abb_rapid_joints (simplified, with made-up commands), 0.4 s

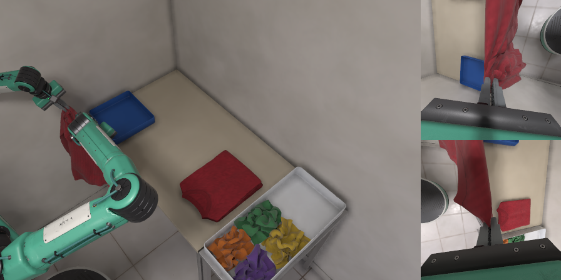R joints 118 33 -110 116 -90 69 -4, 552 -88 511, 34 6 -94, 94 -7 34, 3. L joints 79 49 -64 116 75 -97 -40, 574 217 509, 34 -7 -94, -92 20 -35, 4. Torso joints 888. Base. Camera 175 -852 1543, 48 38 -79, 62 -79 0
T_ROB_R: MoveAbsJ [118.2,32.8,-110.3,116.0,-90.2,69.1,-4.2], v10, fine, tool0;
T_ROB_R: g_MoveTo 2.7;
T_ROB_L: MoveAbsJ [78.7,49.0,-63.6,116.2,74.9,-96.6,-40.3], v10, fine, tool0;
T_ROB_L: g_MoveTo 3.5;
Set_torso [888.2];
Set_base [0.0,0.0,0.0];

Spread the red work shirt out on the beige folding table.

T_ROB_R: MoveAbsJ [118.5,32.9,-110.2,116.7,-90.2,69.2,-3.6], v20, fine, tool0;
T_ROB_R: g_MoveTo 0.0;
T_ROB_L: MoveAbsJ [78.8,49.3,-63.4,117.1,75.0,-96.9,-39.9], v20, fine, tool0;
T_ROB_L: g_MoveTo 0.2;
Set_base [-0.1,0.3,0.0];
